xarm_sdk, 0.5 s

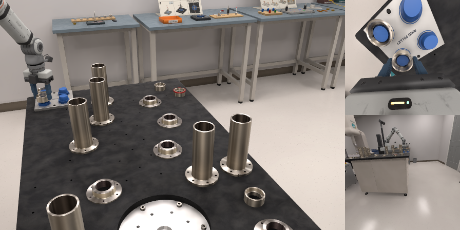R 547 -354 840, 0 0 -100, -58 -81 0, 55. Base. Camera -863 -377 1420, 81 -35 -46, -39 -92 -1
arm.set_servo_cartesian([547.5, -353.6, 840.4, 179.9, 0.1, -35.7])
arm.set_gripper_position(429)
base.move(0.0, 0.0, 0.0)

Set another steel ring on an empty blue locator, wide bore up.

arm.set_servo_cartesian([546.8, -354.0, 832.3, 179.9, 0.1, -35.7])
arm.set_gripper_position(531)
